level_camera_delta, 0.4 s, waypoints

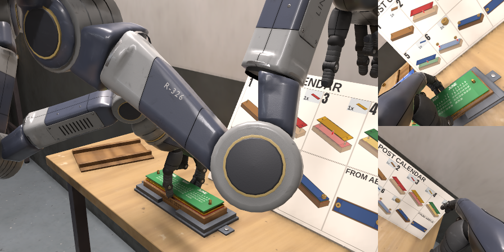R 238 118 566, 0 100 0, 77 0 63, 96, tips 15 -12 123, 24 105 124, 6 106 125, -10 40 66, -22 39 60. L -14 398 739, -2 100 -2, -78 -3 -62, 53, tips 15 -10 125, 24 -78 126, 6 -78 125, -10 -40 62, -21 -39 56. Base. Camera 441, 0 33 94, 100 1 0

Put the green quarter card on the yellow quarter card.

R501500500t500500500i500500500m500500500r500500500l501500500 L500492500501498501507t500504500i500496500m500496500r500500500l500500501 B500500500
